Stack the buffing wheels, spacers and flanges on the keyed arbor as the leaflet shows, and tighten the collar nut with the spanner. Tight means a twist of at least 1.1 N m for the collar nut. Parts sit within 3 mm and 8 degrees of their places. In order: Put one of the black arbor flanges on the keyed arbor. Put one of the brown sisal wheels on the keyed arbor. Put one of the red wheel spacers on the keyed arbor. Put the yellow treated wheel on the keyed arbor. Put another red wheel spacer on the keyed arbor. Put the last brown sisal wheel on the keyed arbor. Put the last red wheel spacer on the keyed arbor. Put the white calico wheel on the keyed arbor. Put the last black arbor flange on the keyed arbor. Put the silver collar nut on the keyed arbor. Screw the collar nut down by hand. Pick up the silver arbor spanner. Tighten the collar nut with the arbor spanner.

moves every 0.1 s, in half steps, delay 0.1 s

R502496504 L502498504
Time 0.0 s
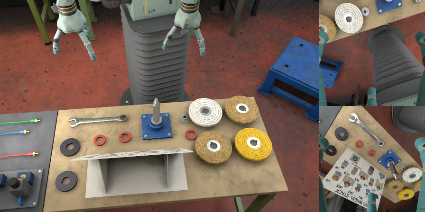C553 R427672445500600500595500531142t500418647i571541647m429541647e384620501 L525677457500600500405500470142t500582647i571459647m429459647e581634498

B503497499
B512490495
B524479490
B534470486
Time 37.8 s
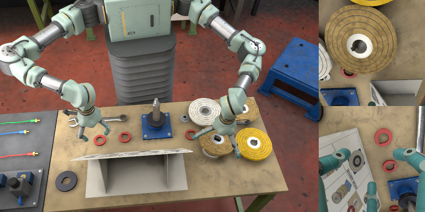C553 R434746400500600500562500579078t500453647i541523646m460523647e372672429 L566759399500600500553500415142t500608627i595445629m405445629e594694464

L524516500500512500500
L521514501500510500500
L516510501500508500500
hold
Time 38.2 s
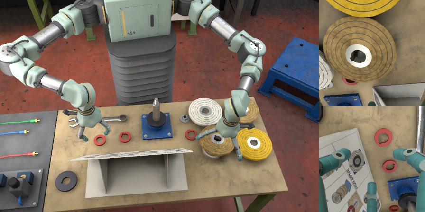C553 R434746400500600500562500579078t500453647i541523646m460523647e372672429 L570762399500600500547500412142t500608627i595445629m405445629e594695465

hold
hold
hold
L504498498500512500500
L508498494500528500500
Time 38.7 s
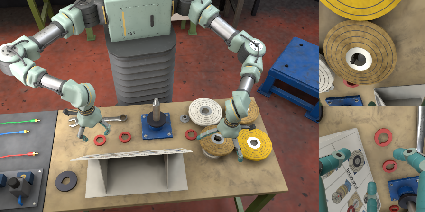C553 R434746400500600500562500579078t500453647i541523646m460523647e372672429 L571763399500600500546500411142t500608627i595445629m405445629e595695465

L514496487498552501500
L517496481498572501500
L523496478497586499500
L524496475499592498500
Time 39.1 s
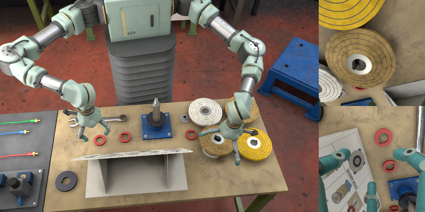C553 R434746400500600500562500579078t500453647i541523646m460523647e372672429 L573763396500600500520500402142t500608627i595445629m405445629e594694464

L526496476499594498500
L526496475500596500500
L526496475500596500500
L526498475499596498500
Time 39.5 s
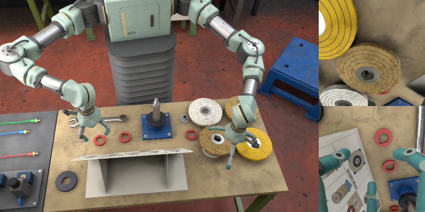C553 R434746400500600500562500579078t500453647i541523646m460523647e372672429 L577763392500600500470500405142t500608627i595445629m405445629e592691461

L526496475499594498500
L523496478497590499500
L521496483500574500500
L515498489500556500500
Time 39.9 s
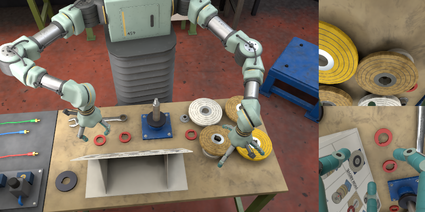C553 R434746400500600500562500579078t500453647i541523646m460523647e372672429 L581763388500600500427500431142t500608627i595445629m405445629e588689458

L508496494500532500500
hold
hold
hold
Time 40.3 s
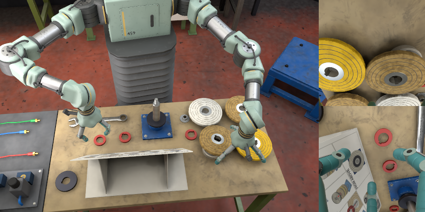C553 R434746400500600500562500579078t500453647i541523646m460523647e372672429 L583763386500600500416500446142t500608627i595445629m405445629e586688456

hold
L496498506500488500500
L492498511500472500500
L484498518500448500500
L479498526500428500500
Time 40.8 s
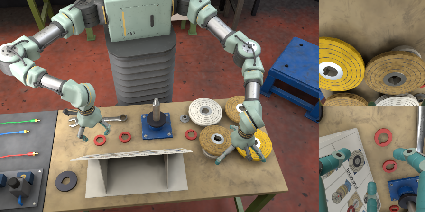C553 R434746400500600500562500579078t500453647i541523646m460523647e372672429 L582763387500600500418500442142t500608627i595445629m405445629e587688456

L474498530500414500500
L473498533500408500500e515520517
L473498531498406501500e516522519
L473498531500404500500
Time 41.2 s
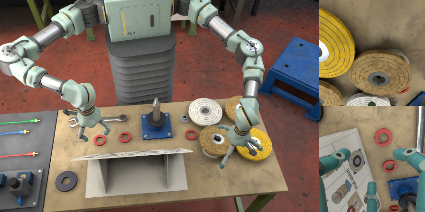C553 R434746400500600500562500579078t500453647i541523646m460523647e372672429 L578763390500600500448500414142t500608627i595445629m405445629e590689459

L473498531500404500500
L473498531500404500500
L474498530500406500500
L474498528499412503500
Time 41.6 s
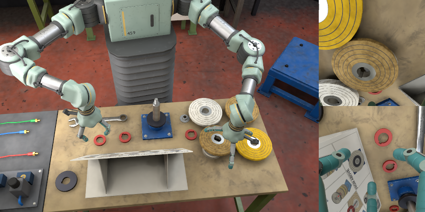C553 R434746400500600500562500579078t500453647i541523646m460523647e372672429 L574763395501600500504500400142t500608627i595445629m405445629e593693463

L480498523501426502500
L484498518501444502500
L490496511500466500500
hold
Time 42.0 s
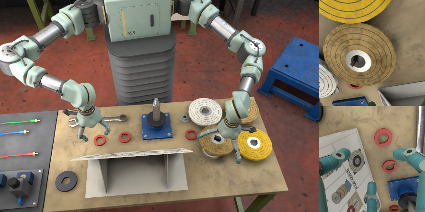C553 R434746400500600500562500579078t500453647i541523646m460523647e372672429 L571763398500600500542500409142t500608627i595445629m405445629e594695465

hold
hold
hold
L504498498500514500500
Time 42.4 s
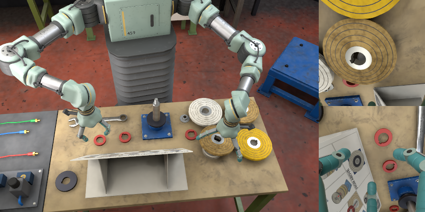C553 R434746400500600500562500579078t500453647i541523646m460523647e372672429 L570763399500600500546500411142t500608627i595445629m405445629e595695465

L508498494500530500500
L515498486500554500500
L520498482500572500500
L524496480500586500500
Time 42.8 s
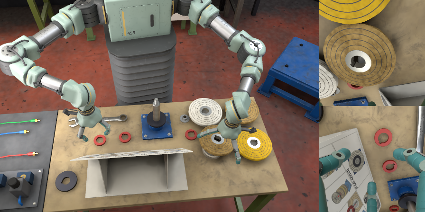C553 R434746400500600500562500579078t500453647i541523646m460523647e372672429 L572763397500600500525500403142t500608627i595445629m405445629e594694464

L526496476500592500500
L526496476500594500500
L526496475500596500500
L526496475500596500500
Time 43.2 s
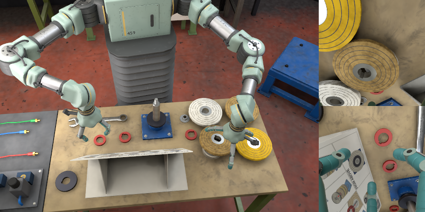C553 R434746400500600500562500579078t500453647i541523646m460523647e372672429 L576763393500600500475500403142t500608627i595445629m405445629e591691461

L526496476500596500500
L526496476497594499500
L525496477498590501500
L521498483498574501500
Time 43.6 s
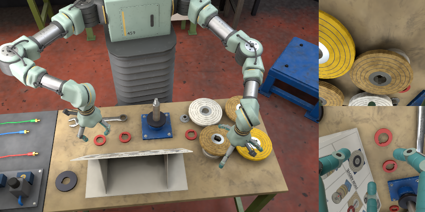C553 R434746400500600500562500579078t500453647i541523646m460523647e372672429 L580763389500600500436500423142t500608627i595445629m405445629e589689459

L515498489500556500500
hold
L504496498499516498500
hold
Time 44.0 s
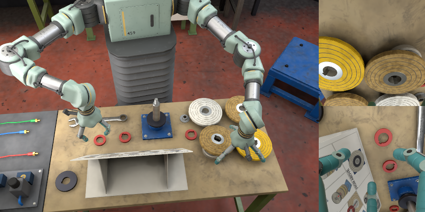C553 R434746400500600500562500579078t500453647i541523646m460523647e372672429 L582763387500600500416500446142t500608627i595445629m405445629e586689456

hold
hold
L495498507500486500500
L490498511500472500500
L484498518500446500500
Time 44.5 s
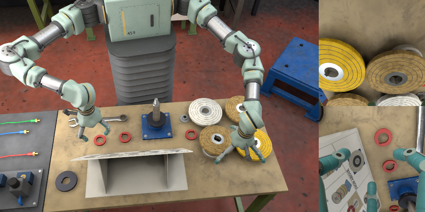C553 R434746400500600500562500579078t500453647i541523646m460523647e372672429 L582763387500600500416500446142t500608627i595445629m405445629e586688456

L481496525500428500500
L476496529500414500500
L475496532500408500500
L473498531498406501500e517518516
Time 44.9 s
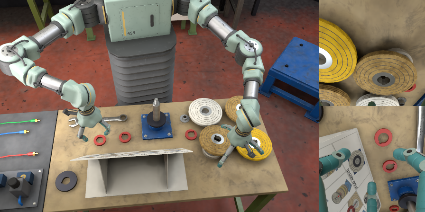C553 R434746400500600500562500579078t500453647i541523646m460523647e372672429 L579763389500600500438500422142t500608627i595445629m405445629e589689458

L474498530498404501500e514522515
L473498531500404500500e510522513
L474496530501404502500e509520514
L474496530501406502500e508518512
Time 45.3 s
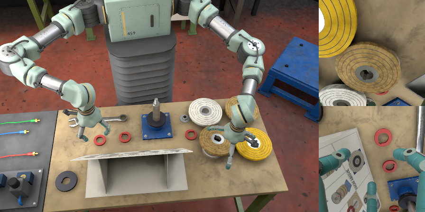C553 R434746400500600500562500579078t500453647i541523646m460523647e372672429 L575763394500600500484500401142t500608627i595445629m405445629e592691462

L474498528500410500500e505520511
L478498524500426500500
L484498518500444500500
L492496511500466500500
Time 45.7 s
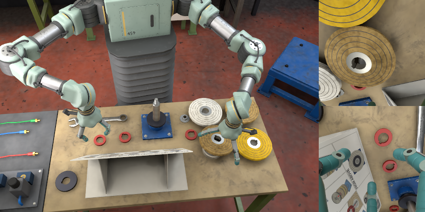C553 R434746400500600500562500579078t500453647i541523646m460523647e372672429 L571763398500600500532500405142t500608627i595445629m405445629e594694465

hold
hold
hold
L499498503
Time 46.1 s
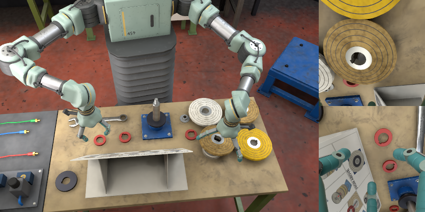C553 R434746400500600500562500579078t500453647i541523646m460523647e372672429 L570763399500600500546500411142t500608627i595445629m405445629e595695465

hold
L500502504496496502500
L501508506494486505500
L502518510490474507500
L503526512487462510500
L503536512485462511500
